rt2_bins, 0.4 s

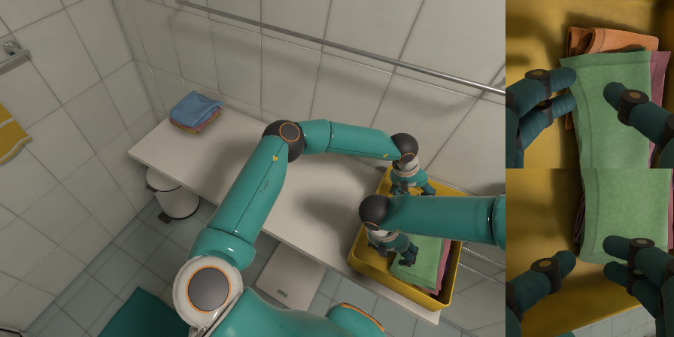R 419 -32 937, 23 -40 -89, 5 -90 43, 21, tips 0 -20 146, 12 18 146, -12 18 147. L 620 -16 940, 24 -41 -88, 5 -90 43, 21, tips 0 19 145, 12 -19 147, -12 -18 147. Base. Camera -6 92 1667, 48 37 -79, 58 -81 -2

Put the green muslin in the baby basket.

0 127 137 146 146 129 128 203 128 127 128 128 130 128 128 130 127 127 136 145 146 129 128 203 128 130 128 128 126 128 128 126 128 128 128 128
